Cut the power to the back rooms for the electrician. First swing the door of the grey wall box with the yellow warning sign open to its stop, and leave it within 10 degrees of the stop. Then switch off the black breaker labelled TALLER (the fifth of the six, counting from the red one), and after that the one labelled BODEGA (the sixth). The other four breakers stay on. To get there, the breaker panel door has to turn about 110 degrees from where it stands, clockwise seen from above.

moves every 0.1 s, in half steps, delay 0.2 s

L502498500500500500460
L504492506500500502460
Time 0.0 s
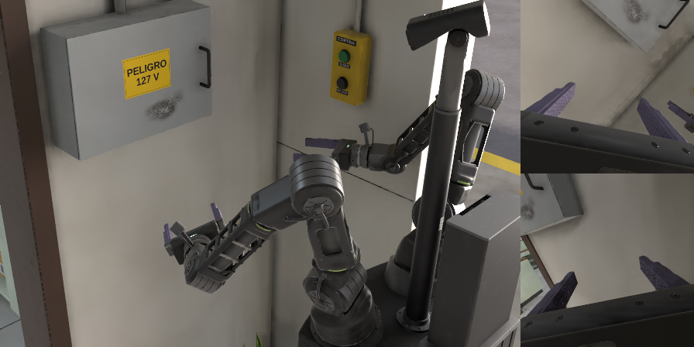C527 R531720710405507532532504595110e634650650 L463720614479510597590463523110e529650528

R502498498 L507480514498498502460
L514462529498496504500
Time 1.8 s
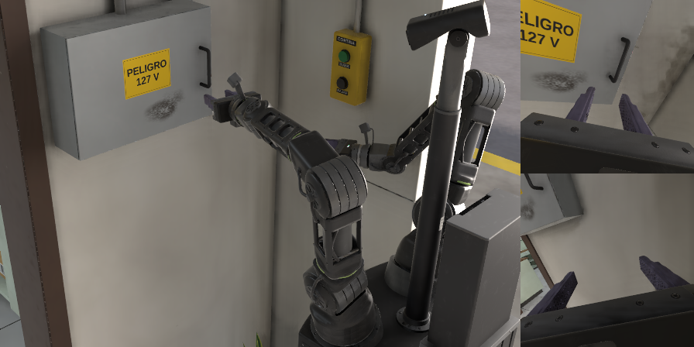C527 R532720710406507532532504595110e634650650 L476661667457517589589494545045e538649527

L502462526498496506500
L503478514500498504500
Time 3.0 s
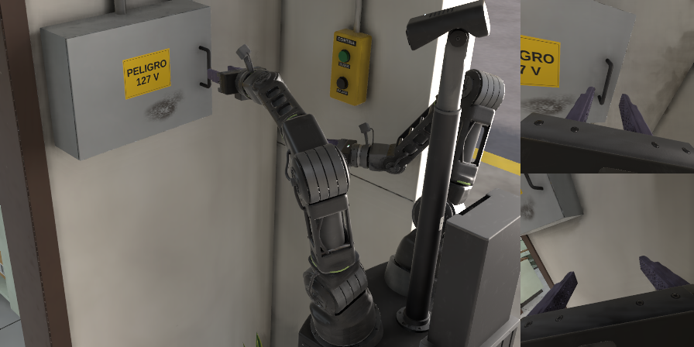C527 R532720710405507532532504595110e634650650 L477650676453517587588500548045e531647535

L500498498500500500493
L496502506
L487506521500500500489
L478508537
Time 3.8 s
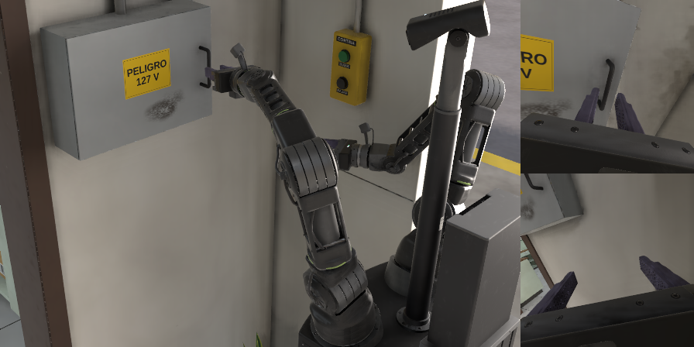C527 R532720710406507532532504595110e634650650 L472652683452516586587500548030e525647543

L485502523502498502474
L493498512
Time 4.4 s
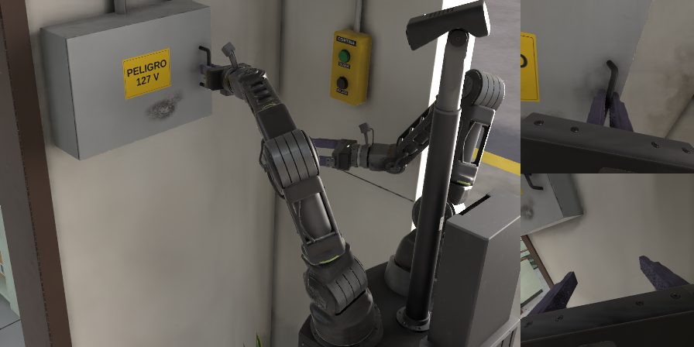C527 R532720711405507532532504595110e634650650 L466654693452516586587500549010e518648552

L507498488502502502500
L517496475
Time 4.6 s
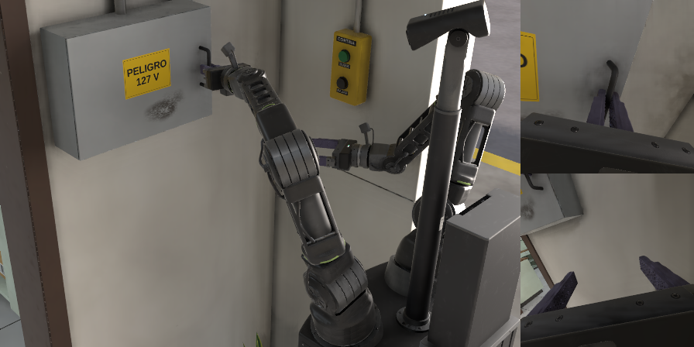C527 R532720710405507532532504595110e634650650 L466654693452516586587500549010e518648552

L533496454504504504500
L546494435506508504500
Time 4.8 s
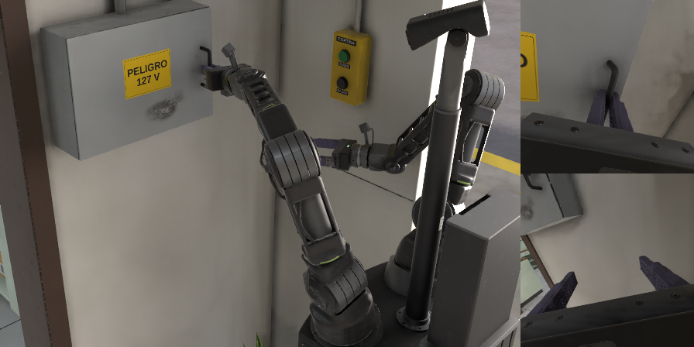C527 R531720711405507532532504595110e634650650 L468654691453515587588499548010e520648549

L551494419508508506500
L549494411508508506500
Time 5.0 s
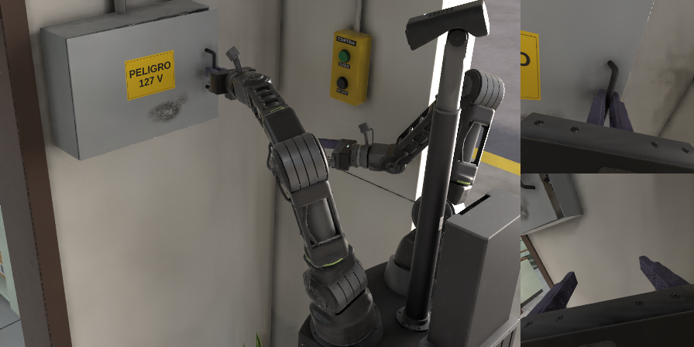C527 R531720711405507532532504595110e634650650 L472654686455513588589499546010e523647546

R500498498 L546494405508508504500
L542494402508508504500
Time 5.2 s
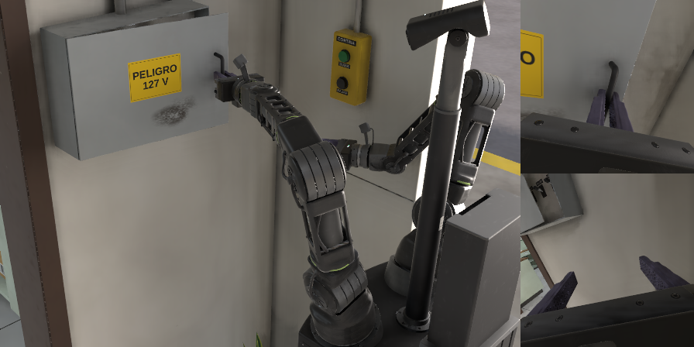C527 R532720711405507532532504595110e634650650 L478654677458510590591499542010e530647537

L536494400508508504500
L530494398508508504500
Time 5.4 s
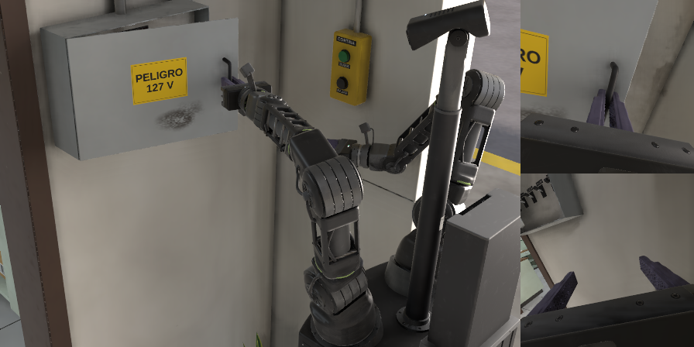C527 R532720711405507532532504595110e634650650 L484654664462506592592499538010e538652521

L522496397508506504500
L516496397508504504500e558564425
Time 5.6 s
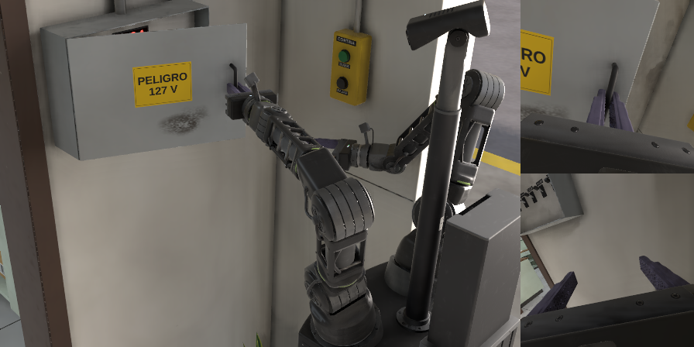C527 R531720710405507532532504595110e634650650 L487654656465504593594500535010e540655516

L510496396508504504500e566566436
L504496396506506502500e569566450
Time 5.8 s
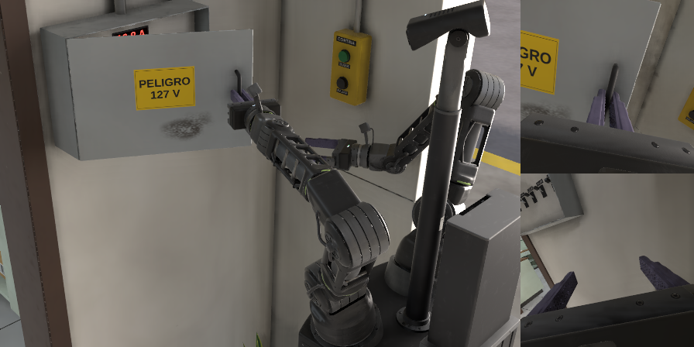C527 R532720710405507532532504595110e634650650 L490654641468500595595500532010e549665502

L498496396506504502500e566564462
L492496397508502502500
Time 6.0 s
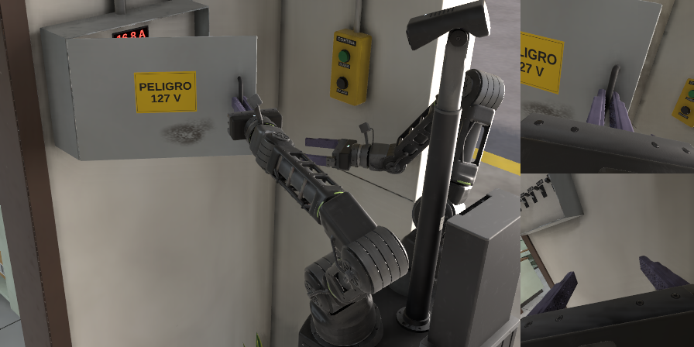C527 R532720710405507532532504595110e634650650 L490654633470498595595500530010e553669499

L486496399506502502500
L482496399506502502500
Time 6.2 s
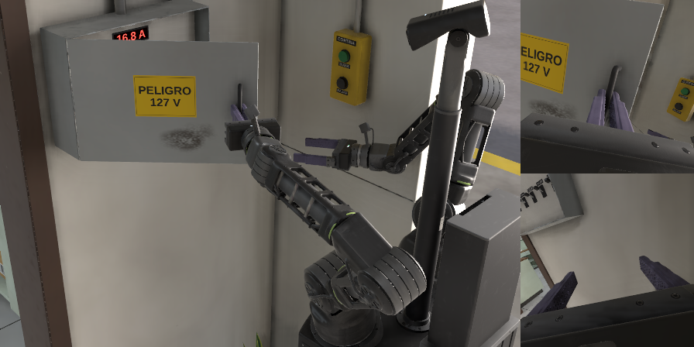C527 R531720710405507532532504595110e634650650 L490653621472496596596500528010e560676494

L474496400506502502500
L470496402506502500500
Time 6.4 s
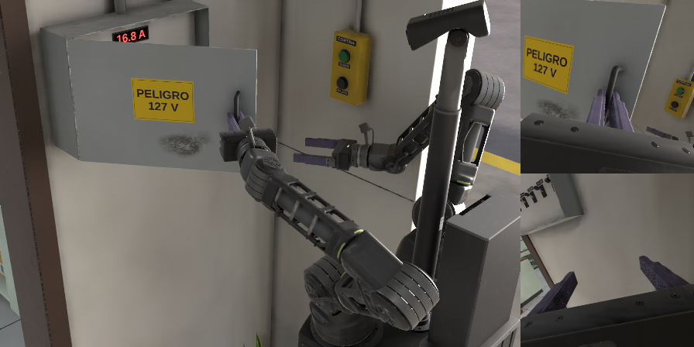C527 R531720710405507532532504595110e633650650 L487653607474493596596500526010e568684491

L462496404506502500500
L457496405e491514489
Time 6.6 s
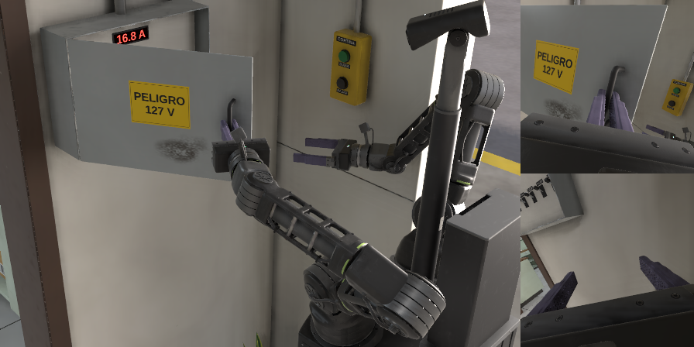C527 R531720710405507532532504595110e633650650 L484653596476491597597500525010e570687490

L451496409504500500500e483510489
L445496413e475502490
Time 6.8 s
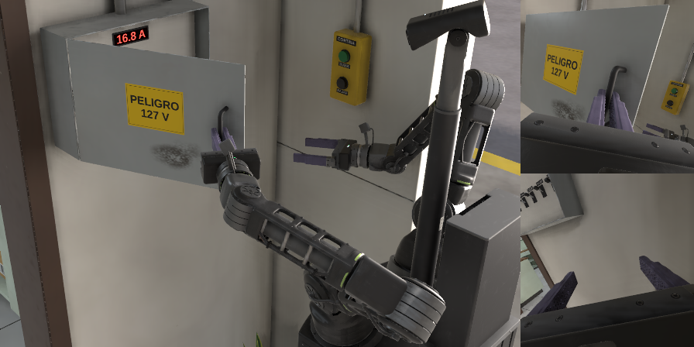C527 R531720710405507532532504595110e633650650 L480653588477490597597500523010e569688490

L439496414504498500500
L435496418506498500500
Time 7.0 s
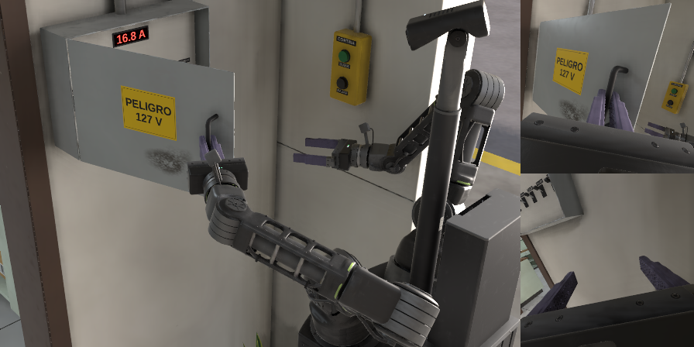C527 R531720710405507532532504595110e634650650 L475653578478488597597501522010e567689488

L430496424
L424496427
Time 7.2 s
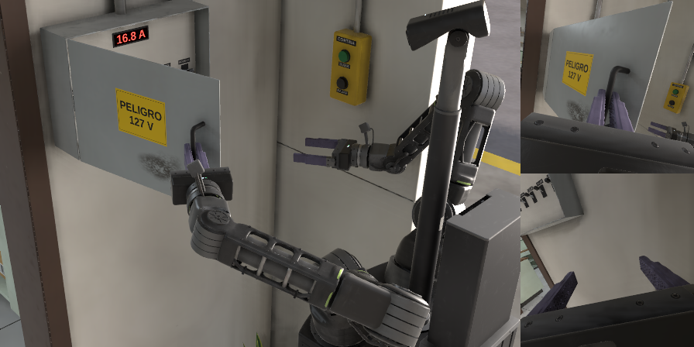C527 R531720710405507532532504595110e634650650 L466653567478486597598501522010e560689487

L420496431502496498500e436496494
L418496437504494498500
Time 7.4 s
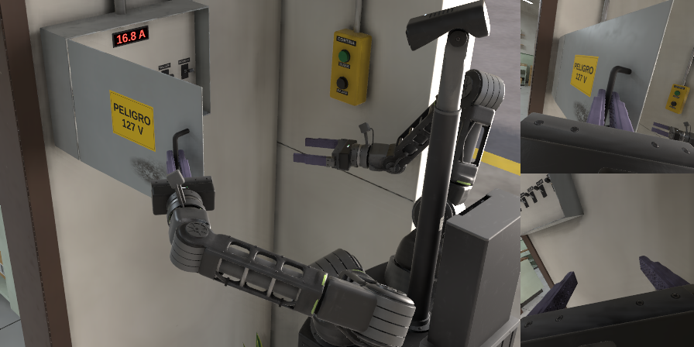C527 R531720710405507532532504595110e634650650 L458653559479486597598501522009e552687486

L417496445
L419496453502496500500
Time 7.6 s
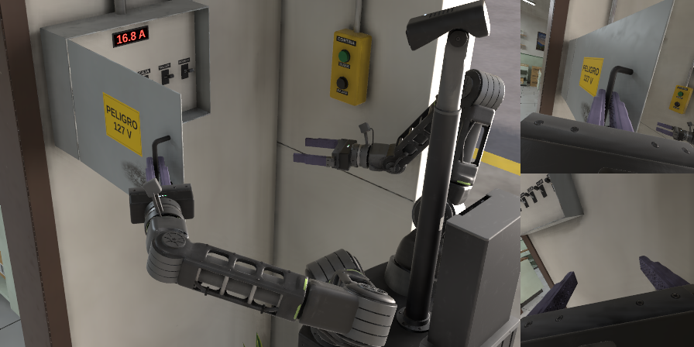C527 R531720710405507532532504595110e634650650 L451653553478485596597501523010e549688486

L428496464502494498500
L440496472
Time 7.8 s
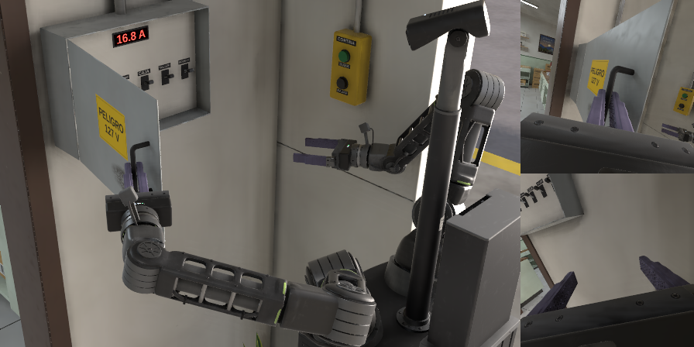C527 R531720710405507532532504595110e634650650 L442653547477484596597501523010e540687486

L459496482
L475496490
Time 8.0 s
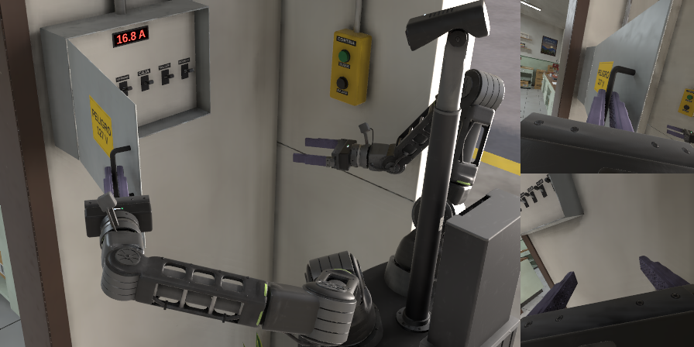C527 R531720710405507532532504595110e634650650 L434653544476483596597501524010e532687487

L488496497
L498496500
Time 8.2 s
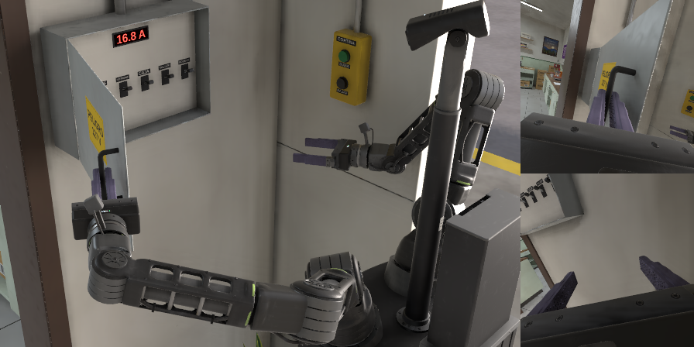C527 R531720710405507532532504595110e634650650 L430653542476483596597501525010e527688488

hold
hold
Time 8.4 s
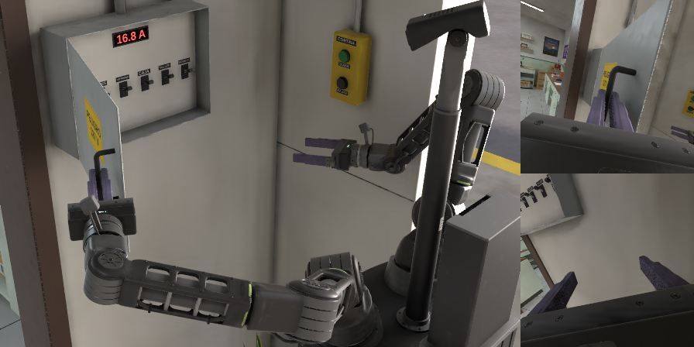C527 R531720710405507532532504595110e634650650 L429653541475483595597501525010e526688488

hold
hold
L504494504
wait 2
R492488496500502500460 L504494504500500500514
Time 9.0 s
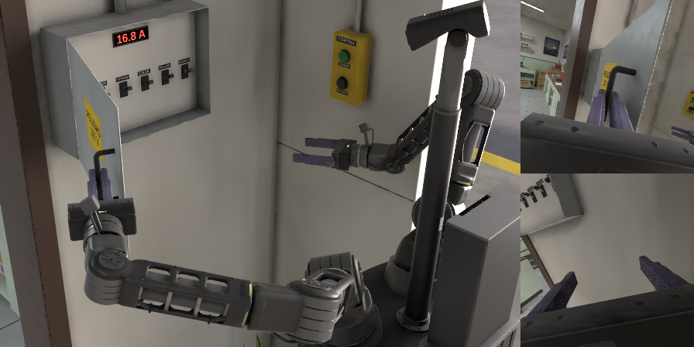C527 R531720710405507532532504595110e634650650 L429653541475483595597501525010e526687488

R481474489498502498460
R467456478498504496460
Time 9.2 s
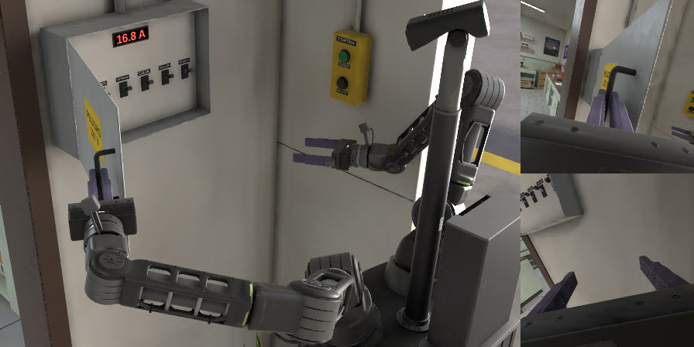C527 R531720710405507532532504595110e634650650 L429653541475483595597501525010e526687488

R456440469498508494500
R448434463496508492460
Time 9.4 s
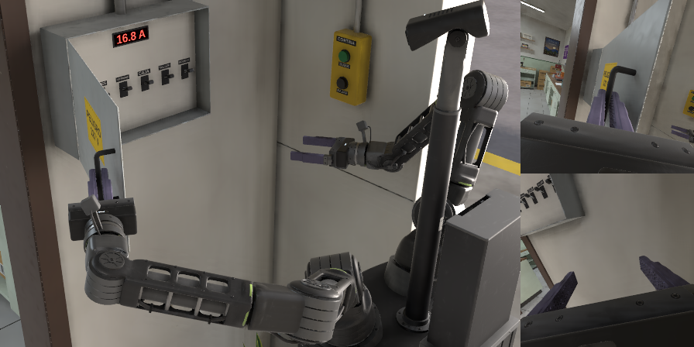C527 R529717709406508533533504594110e636650648 L429653541475483595597501525010e526687488

R448434463496508492460 L500502500500498498500
R458446469498506494460 L500502496
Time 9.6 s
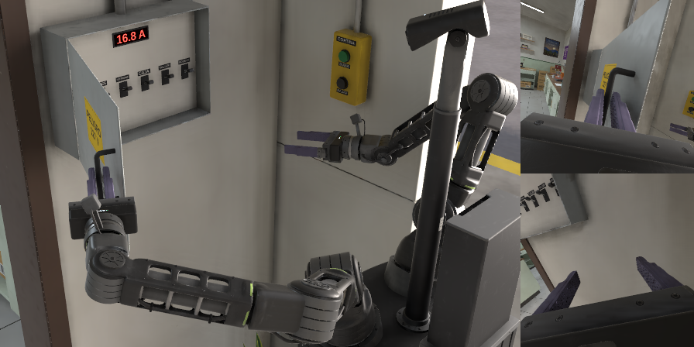C527 R524710705407510535536504593095e641651644 L429652542475483595597501525018e526687488

R469460478498504496460 L504500494
R475466483498504498460e489494481 L504502492
